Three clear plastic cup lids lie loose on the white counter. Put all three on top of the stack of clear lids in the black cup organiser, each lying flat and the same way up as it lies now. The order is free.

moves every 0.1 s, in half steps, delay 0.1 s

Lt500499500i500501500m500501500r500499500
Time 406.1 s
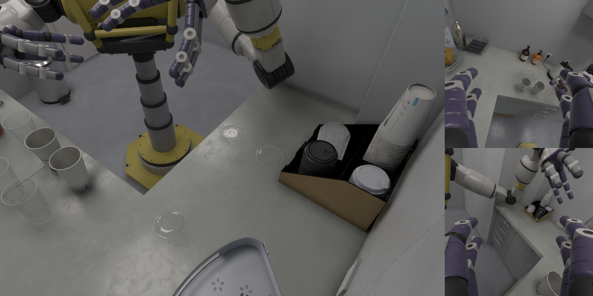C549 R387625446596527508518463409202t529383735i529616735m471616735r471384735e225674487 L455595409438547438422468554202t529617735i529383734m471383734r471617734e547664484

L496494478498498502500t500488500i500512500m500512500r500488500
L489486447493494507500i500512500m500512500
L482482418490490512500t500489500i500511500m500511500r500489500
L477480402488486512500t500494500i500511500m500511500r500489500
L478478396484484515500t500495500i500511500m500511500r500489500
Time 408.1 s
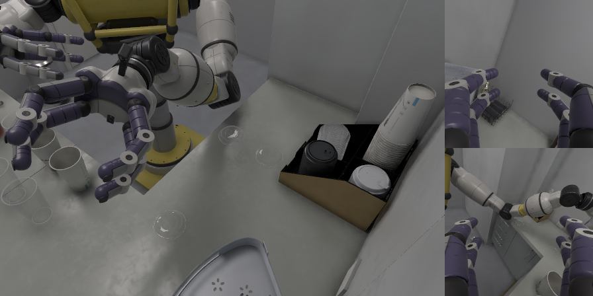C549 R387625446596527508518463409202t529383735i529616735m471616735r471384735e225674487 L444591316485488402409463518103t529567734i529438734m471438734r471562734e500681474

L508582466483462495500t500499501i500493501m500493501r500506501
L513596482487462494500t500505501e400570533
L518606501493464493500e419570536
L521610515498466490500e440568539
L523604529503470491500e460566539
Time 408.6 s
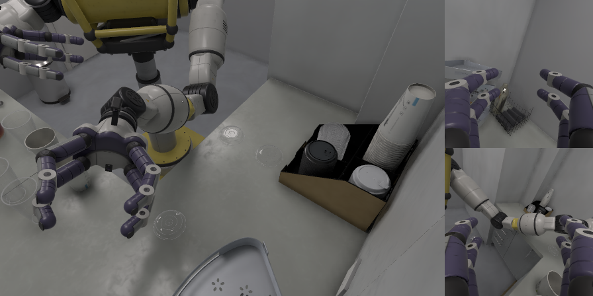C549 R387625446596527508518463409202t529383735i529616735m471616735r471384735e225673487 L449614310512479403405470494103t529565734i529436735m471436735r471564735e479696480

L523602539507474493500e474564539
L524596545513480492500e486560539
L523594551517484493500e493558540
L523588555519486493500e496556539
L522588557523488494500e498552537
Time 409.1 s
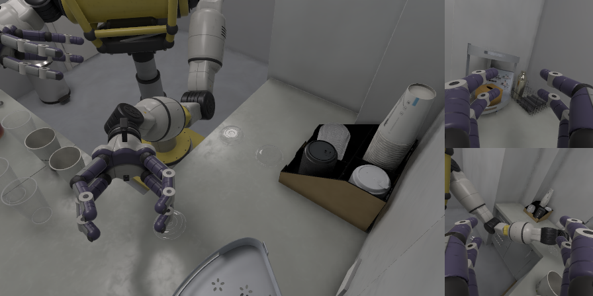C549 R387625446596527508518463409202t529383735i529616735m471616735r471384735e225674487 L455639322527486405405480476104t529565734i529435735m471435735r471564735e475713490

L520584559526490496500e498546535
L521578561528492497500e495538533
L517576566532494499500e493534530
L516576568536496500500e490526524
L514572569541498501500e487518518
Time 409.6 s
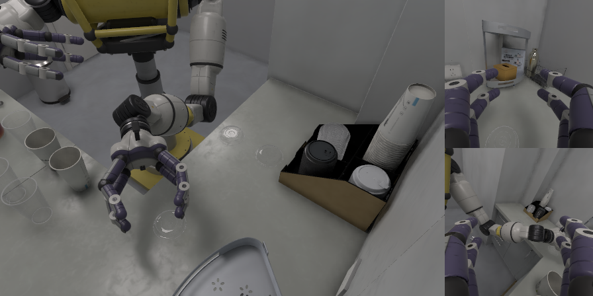C549 R387625446596527508518463409202t529383735i529616735m471616735r471384735e225674487 L460662338531508405406491468104t529565734i529435735m471435735r471564735e476726500

L511562563539500502500e483506509
L507550552535500504500e482498501
L505542542531498503500
L505526528523498502500
L500512514512498502500
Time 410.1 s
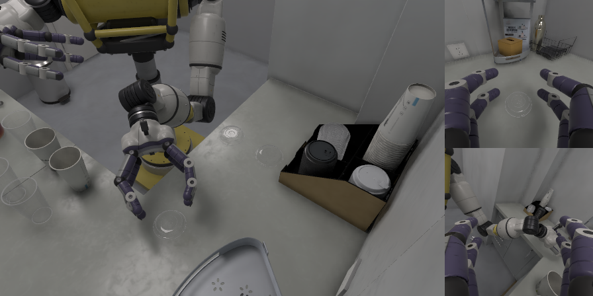C549 R387625446596527508518463409202t529383735i529616735m471616735r471384735e225674487 L462677353529534411405500469104t529565734i529435735m471435735r471564735e474730504

hold
hold
hold
R500498500 L502500500
R500494500e508506497
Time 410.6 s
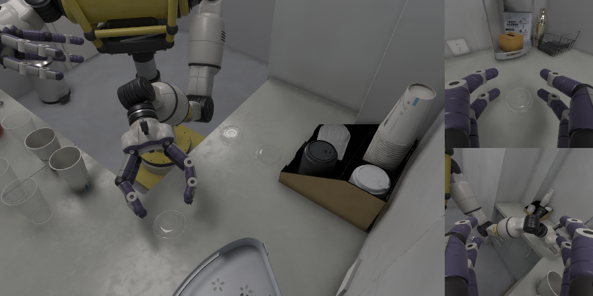C549 R387625446596527508518463409202t529383735i529616735m471616735r471384735e225674487 L462678354530537412405500468104t529565734i529435735m471435735r471564735e473729504

R500488500e515508493 Le501492506
R500480500e517502493 L500502500e502490510
R500476502e515494493 Le504488513
R502470500e515486493 Le505484515
R502464500e513480494 Le505480517
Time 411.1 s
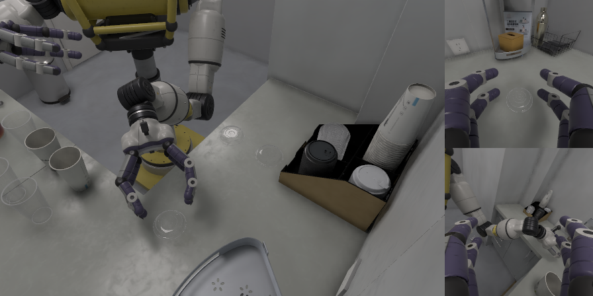C549 R387620446596527508517463409202t529383735i529616735m471616735r471384735e228674486 L462678353530537412405500468104t529565734i529435735m471435735r471564735e473727505

R500462500e513476496 Le505480519
R500462500e512472496 Le505478519
R502458500e512470496 Le505476519
R500456500e512468496 Le505476519
R500458500e512470496 Le505476519
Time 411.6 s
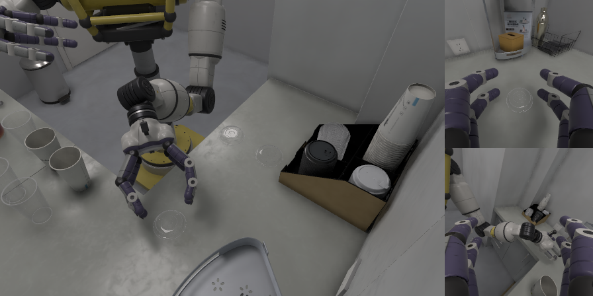C549 R387609446596526508517463409202t529383735i529616735m471616735r471384735e231668484 L462678354530537412405500468104t529565734i529435735m471435735r471564735e474722510

R500462500e512472496 Le505476517
R502462500e510472496 L500500500e505476517
R502466500e510474498 Le505476515
R500470500e508478499 Le504480513
R500476500e508484499 Le504484512
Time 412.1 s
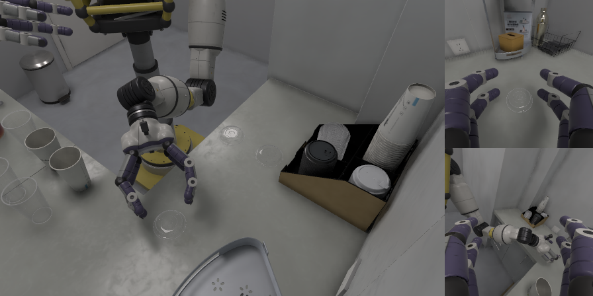C549 R387599446596527508518463409202t529383735i529616735m471616735r471384735e234660483 L462678354530537412405500468104t529565734i529435735m471435735r471564735e475715515

R500482500e508490497 L500500500
R500488500e508498497
R500494500e508502497
hold
hold
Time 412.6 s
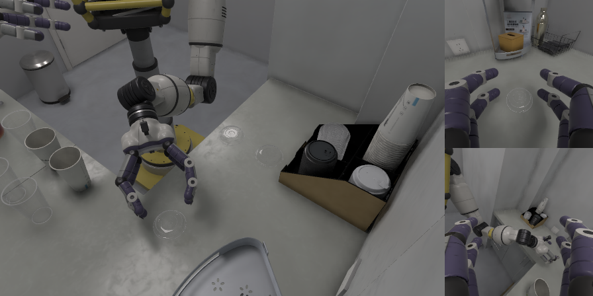C549 R387596446596527508518463409202t529383735i529616735m471616735r471384735e235658483 L462678353530537412405500468104t529565734i529435735m471435735r471564735e476713517

L500502498
L502512488
L504526477
L504536475
L501538484
L501534492e510508509
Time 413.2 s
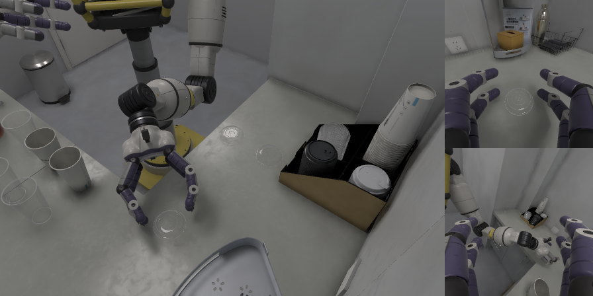C549 R387596446596527508518463409202t529383735i529616735m471616735r471384735e236658483 L463683350530538412405500468104t529565734i529435735m471435735r471564735e476712516

L502530498e510508509
L502524500e507506507
L500518500
L500510500
L500504500500500502500
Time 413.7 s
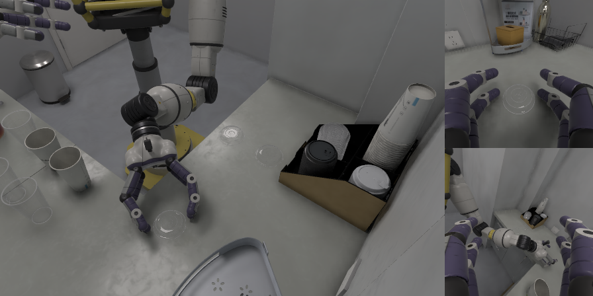C549 R387596446596527508518463409202t529383735i529616735m471616735r471384735e236658483 L463690348530537412405500468104t529565734i529435735m471435735r471564735e477714518

hold
L498500500
hold
L500500500
Lt500488500i500512500m500512500r500488500
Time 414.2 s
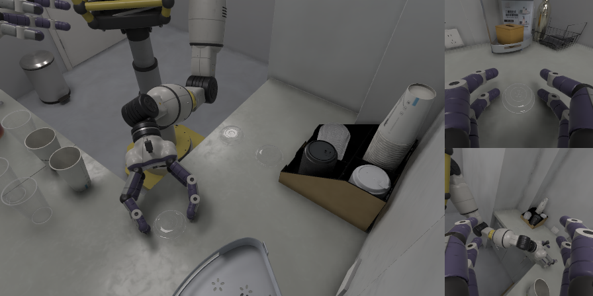C549 R387596446596527508518463409202t529383735i529616735m471616735r471384735e236658483 L463690348530538412405499468104t529565734i529435735m471435735r471564735e477714519

hold
Lt500488500i500512500m500512500r500488500
Lt500499500i500502500m500502500r500498500
Lt500496499i500506499m500506499r500494499
Lt500499500i500502500m500502500r500498500
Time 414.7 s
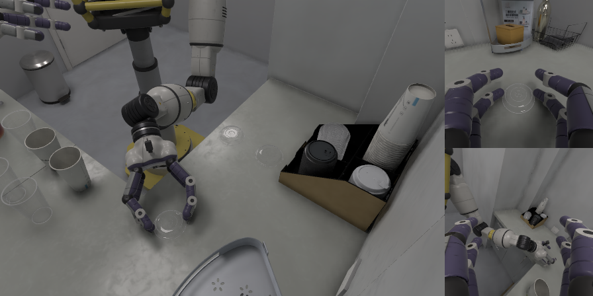C549 R387596446596527508518463409202t529383735i529616735m471616735r471384735e236658483 L463690348530538412405499468081t529553735i529447735m471447735r471553735e477714519

Lt500496500i500506499m500506499r500494499
Lt500494500i500508499m500509499r500491499
Lt500493499i500510498m500510498r500490498
Lt500492498i500510498m500512498r500488498
Lt500501500i500496501m500501500r500499500
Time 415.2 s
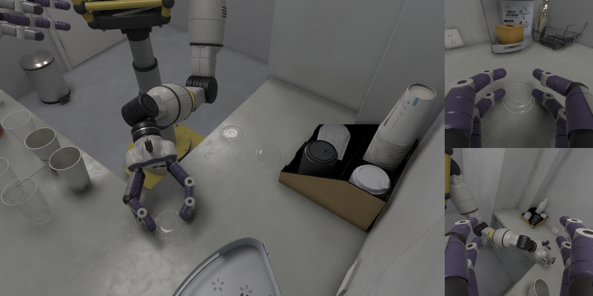C549 R387596446596527508518463409202t529383735i529616735m471616735r471384735e236658483 L463690348530538412405499468062t529545734i529458733m471451734r471548734e477714519

Lt500504501
Lm500502501
Lt500502501
Lm500503500r500498500
hold
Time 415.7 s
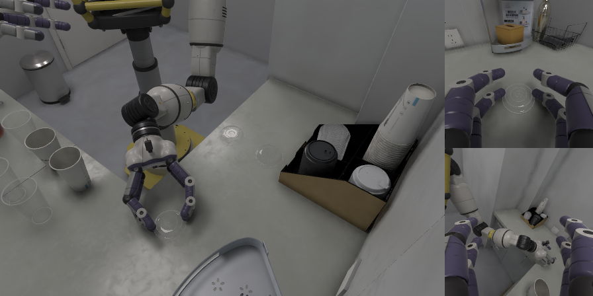C549 R387596446596527508518463409202t529383735i529616735m471616735r471384735e236658483 L463690349530538412405500468070t529548735i529452734m471451735r471549735e477714519

Lm500504499
Lr500497500
L499502508
L496502525500502500500r500496500
L494502546500508498500m500504499
L494502560500514498500r500495500e536534545
L495502568502522500500e553538552
L497502565502526500500r500495499e564534552
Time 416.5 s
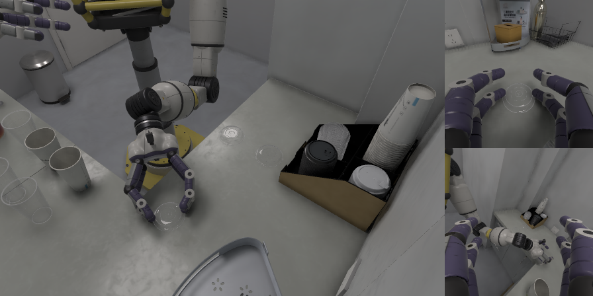C549 R387596446596527508518463409202t529383735i529616735m471616735r471384735e236658483 L461690357525537411404500473070t529548735i529452734m471452735r471549735e480719525

L499502565500528500500r500495499e572530553
L497504563500528500500e577526550
L497504563502528502500r500495499
L496504560502526502500
L497502553502520500500m500504499
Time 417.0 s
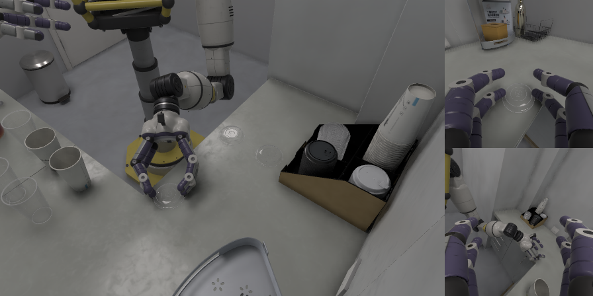C549 R387596446596527508517463409202t529383735i529616735m471616735r471384735e236658483 L459690374503537407400500497070t529548735i529452734m471452734r471548735e498727539

L496504547502514500500e546506531
L494504539502510500500m500505499r500495498
L497504531
L497502521t500512500i500488500m500492500r500509499
Lt500513500i500487500m500489500r500512499
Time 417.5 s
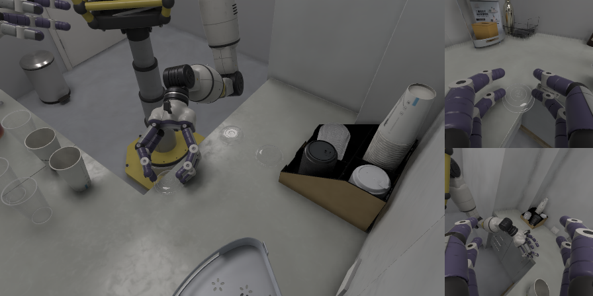C549 R387596446596527508518463409202t529383735i529616735m471616735r471384735e236658483 L458690386492537408400500508070t529548735i529452734m471451734r471548734e508730547

Lm500487500r500514500
Lm500492500r500508500
L500500500m500497500r500503501
hold
L498502500499502496500
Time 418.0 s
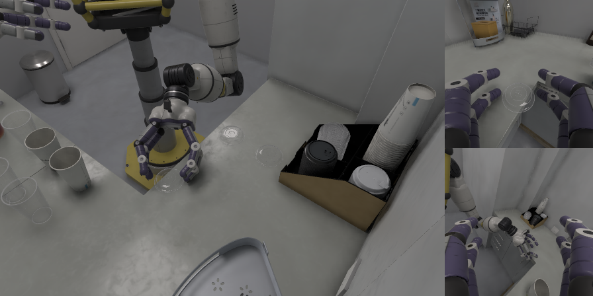C549 R387596446596527508518463409202t529383735i529616735m471616735r471384735e236658483 L458690387492538408400500509095t529560735i529440734m471439734r471561734e508730548

L494504501498502490500
L490506502497500484500
L488506500499500480500
L488508500499500480500
L490506500499500484500e505496491
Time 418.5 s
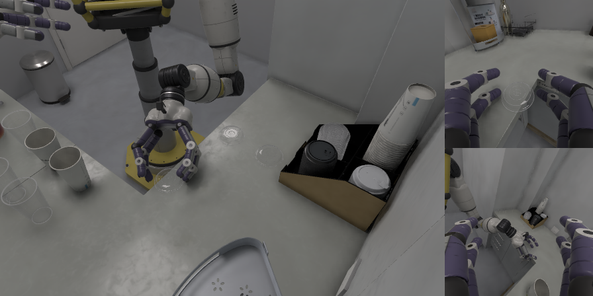C549 R387596446596527508518463409202t529383735i529616735m471616735r471384735e236658483 L456691388496537407401513509095t529561735i529440734m471439734r471561735e508730547

L492506501498500488500e505498495
hold
hold
hold
Lt500488500i500512500m500512500r500488500
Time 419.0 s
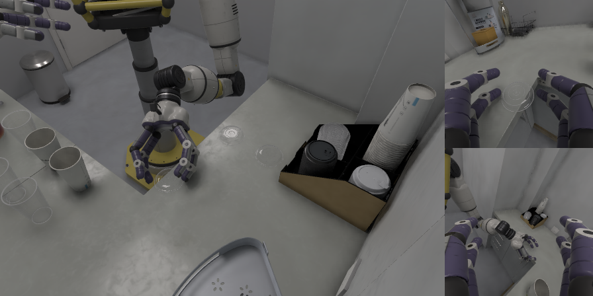C549 R387596446596527508518463409202t529383735i529616735m471616735r471384735e236658483 L455692388499537407402520509095t529561735i529440734m471439734r471561735e509729547

L498502498
Lt500495500i500504500m500505500r500495500
Lt500500499i500502499m500503499r500497499
Lt500498499i500505499m500508499r500492499
Lt500494498i500509498m500511498r500489498
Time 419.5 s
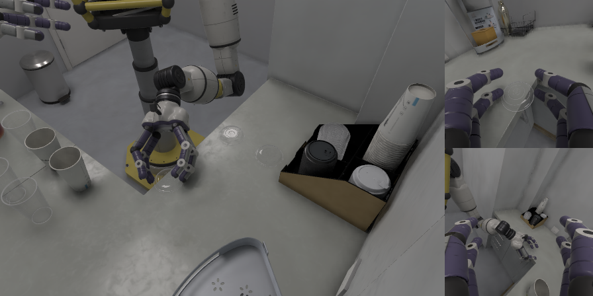C549 R387596446596527508518463409202t529383735i529616735m471616735r471384735e236658483 L454693387499537407402520509078t529552734i529448734m471446734r471554735e509729546

Lt500495499
hold
Li500501500
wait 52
L502498500
L502494500
L500488500
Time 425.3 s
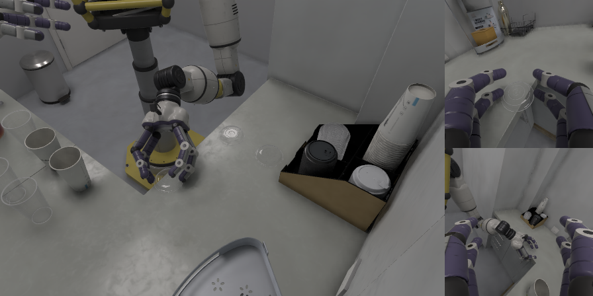C549 R387596446596527508518463409202t529383735i529616735m471616735r471384735e236658483 L455692387499537407402520509065t529546733i529456733m471446734r471553734e509729546

L498488500
hold
hold
hold
hold
L507484503502494500500
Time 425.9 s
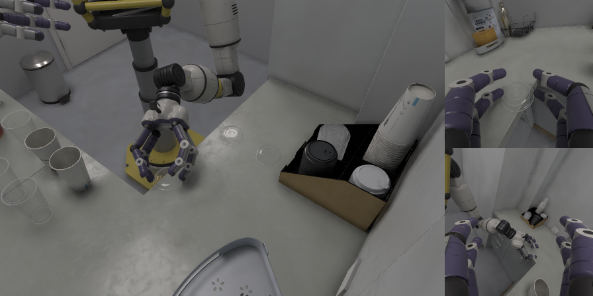C549 R387596446596527508518463409202t529383735i529616735m471616735r471384735e236658483 L454691387499537407402520509065t529546733i529456733m471446734r471553734e508729545

L513466504506488499500
L519456507508480499500e458484456
L528460508510474500500e449482450
L534464510512468500500e436480446
L538464512514464502500e429474441
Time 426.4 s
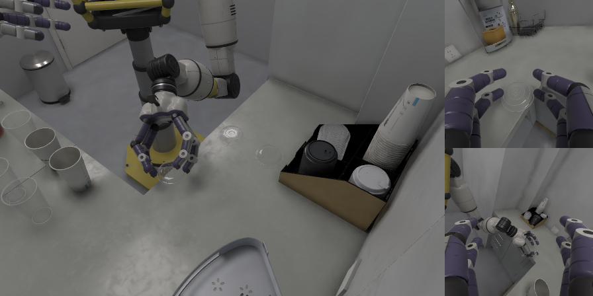C549 R387596446596527508518463409202t529383735i529616735m471616735r471384735e236658483 L459684389510541409402520498064t529546733i529456733m471446734r471553734e501727539

L541466513514462502500
L547468514514460502500
L549472514516458501500
L553472515515458504500e449456436
L553472515513460504500e448458444
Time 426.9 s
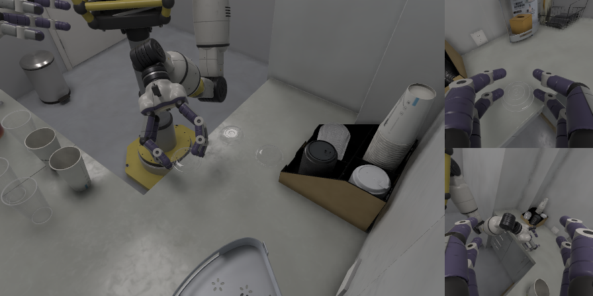C549 R387596446596527508518463409202t529383735i529616735m471616735r471384735e236658483 L472676393536552422407519470064t529546733i529456733m471446734r471553734e486720525

L558472519513460504500e428462457
L560476520513460504500e434460460
L564476522511460504500e462458454
L575474524509460505500e467460459
L584472526509458505500e459460464
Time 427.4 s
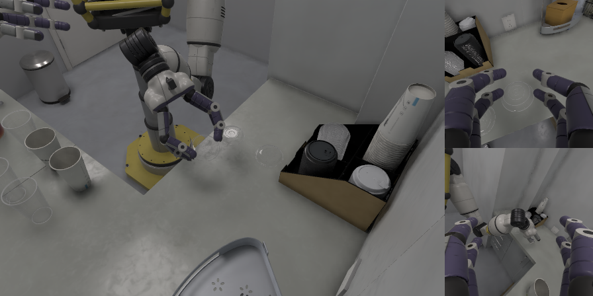C549 R387596446596527508518463409202t529383735i529616735m471616735r471384735e236658483 L488670399555561443420519443064t529546733i529456733m471446734r471553734e473710514

L589470532507460503500e468462467
L591474533504464501500e477470473
L599476536502468500500e491480481
L604472537501472496500e510486484
L602474538499480492500e525500494
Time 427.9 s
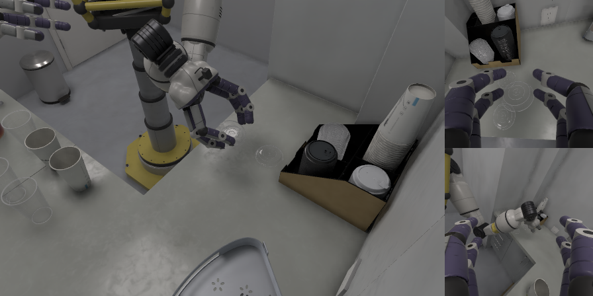C549 R387596446596527508518463409202t529383735i529616735m471616735r471384735e236658483 L513664408566567466441519421064t529546733i529456733m471446734r471553734e466702507

L604478537496486490500e511510506
L604482537494492487500e517522517
L602482538493498483500e543534527
L603486535490504479500e567548539
L607490535488510480500e568554553
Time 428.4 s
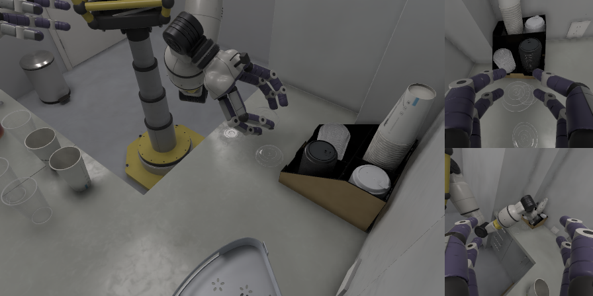C549 R387596446596527507517463409202t529383735i529616735m471616735r471384735e236658483 L539658418574561470450519416064t529546733i529456733m471446734r471553734e472705508

L611496532486516478500e540560568
L612498528486520476500e540564579
L603506519486520478500e557562584
L589510509486518480500e570554579
L568514497489514486500e557538563
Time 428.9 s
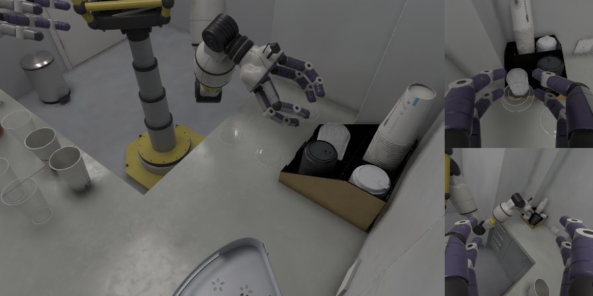C549 R387596446596527507517463409202t529383735i529616735m471616735r471384735e235658483 L567656424576545454441520422064t529546733i529456733m471446734r471553734e486719524

L551518489494510491500e542526544
L527512491e522512525
L510506496
hold
hold
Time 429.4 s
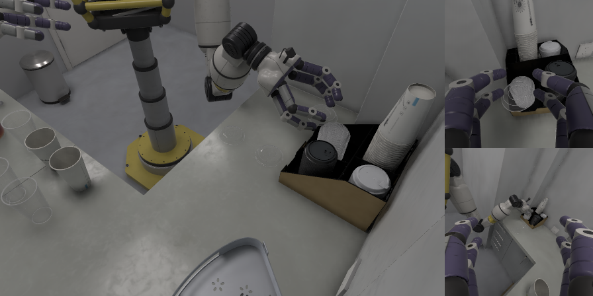C549 R387596446596527508518463409202t529383735i529616735m471616735r471384735e236658483 L578659423575538446437520425064t529546733i529456733m471446734r471553734e495724533

hold
hold
hold
L512500490
L525500478498500500500
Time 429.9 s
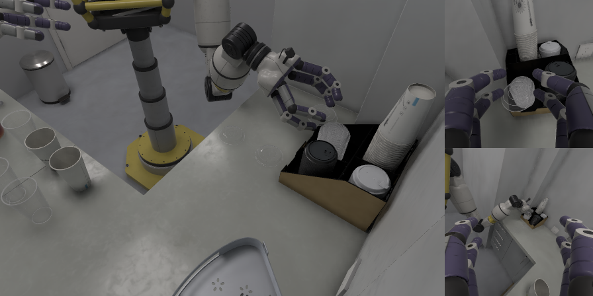C549 R387596446596527508518463409202t529383735i529616735m471616735r471384735e236658483 L578659422576537446437520425064t529546733i529456733m471446734r471553734e495724533

L533502466
L532502464498500502500
L529506467496500503500
L522510474e516498497
L513518484496502501500
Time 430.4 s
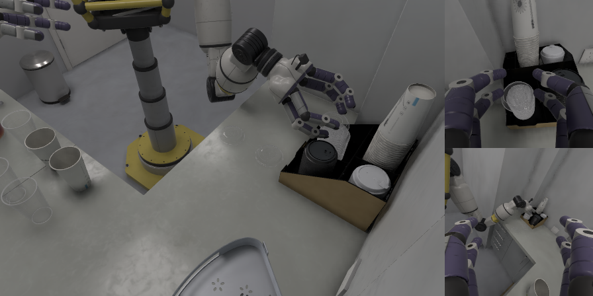C549 R387596446596527508518463409202t529383735i529616735m471616735r471384735e236658483 L587660414575538446437518424064t529546733i529456733m471446734r471553734e498721528

L508520488
L503520493
L502518498498500500500
L500516500
L500512500
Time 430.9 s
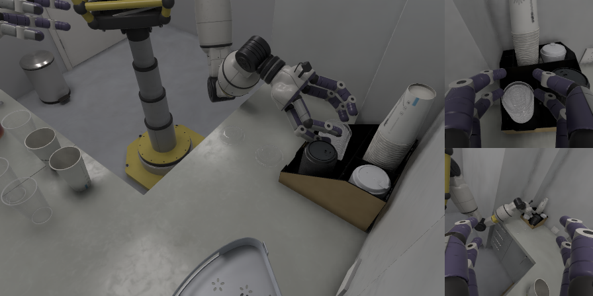C549 R387596446596527508518463409202t529383735i529616735m471616735r471384735e236658483 L588665412575537445437516424064t529546733i529456733m471446734r471553734e499722530

L500508500
hold
Lt500503501i500497501m500507499r500494499
Lt500507501i500491502m500501500r500499500
Lt500509501i500488502m500498500r500503500
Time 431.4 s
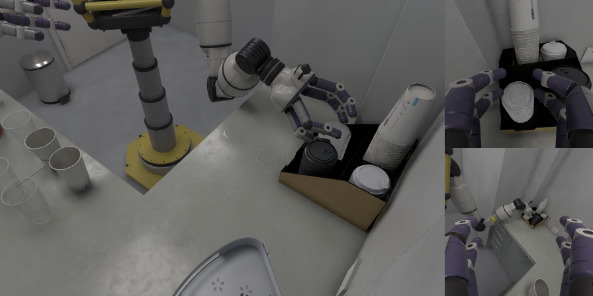C549 R387596446596527508518463409202t529383735i529616735m471616735r471384735e236658483 L588666412575537445437516424067t529548734i529455733m471446734r471553734e498723532

Lt500507501i500490501m500497500r500503500
Lr500503500
hold
Lt500501500r500501500
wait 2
L495486505
L490474512
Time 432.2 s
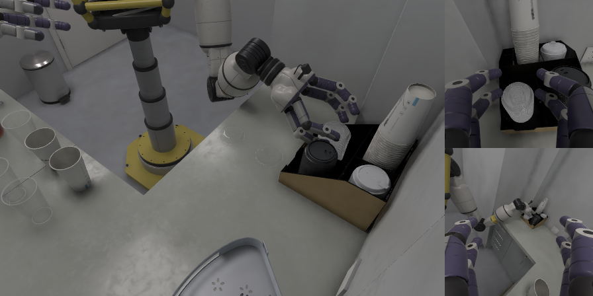C549 R387596446596527508518463409202t529383735i529616735m471616735r471384735e236658483 L588666412575537445437516424087t529557735i529444734m471444734r471557734e498723531

L478466524e497496494
L468470536
L451480549
L432492556500502502500t500506500i500494500m500494500r500506500
L418502554498500502500t500508500i500491500m500492500r500508500e451522537
